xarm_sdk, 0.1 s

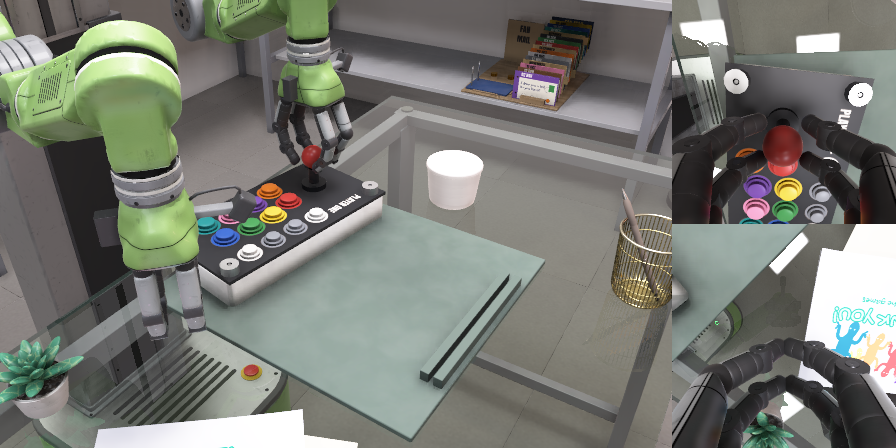R 459 -280 115, 1 0 -100, 73 -68 1, 0, tips 18 -5 147, 18 6 147, -18 6 146, -18 -4 146. L 361 101 106, 0 0 -100, 99 -11 0, 28, tips 18 22 147, 18 -22 147, -18 -22 147, -18 22 147. Base. Camera 871 -600 551, -47 69 -55, 84 55 -2
right.set_servo_cartesian([458.6, -280.2, 114.9, 179.6, -0.1, 46.9])
right.set_gripper_position(0)
right.move_thumb(18.1, -4.7, 146.9)
right.move_index(18.4, 5.9, 146.6)
right.move_middle(-18.4, 6.5, 146.3)
right.move_ring(-18.4, -4.4, 146.0)
left.set_servo_cartesian([360.7, 101.0, 106.2, 179.9, -0.2, 83.7])
left.set_gripper_position(191)
left.move_thumb(18.4, 21.9, 146.6)
left.move_index(18.4, -22.4, 146.8)
left.move_middle(-18.4, -22.4, 146.8)
left.move_ring(-18.4, 22.3, 146.5)
base.move(0.0, 0.0, 0.0)

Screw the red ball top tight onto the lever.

right.set_servo_cartesian([458.5, -280.3, 115.1, 179.7, -0.1, 46.9])
right.move_thumb(18.3, 5.5, 142.0)
right.move_index(18.4, -8.4, 139.9)
right.move_middle(-18.4, -6.4, 140.5)
right.move_ring(-18.4, 8.7, 140.3)
left.set_servo_cartesian([360.6, 100.6, 106.7, 180.0, -0.2, 111.7])
left.set_gripper_position(195)
left.move_index(18.4, -22.5, 146.7)
left.move_middle(-18.4, -22.5, 146.8)
left.move_ring(-18.4, 22.6, 146.6)
base.move(0.1, 0.0, 0.0)
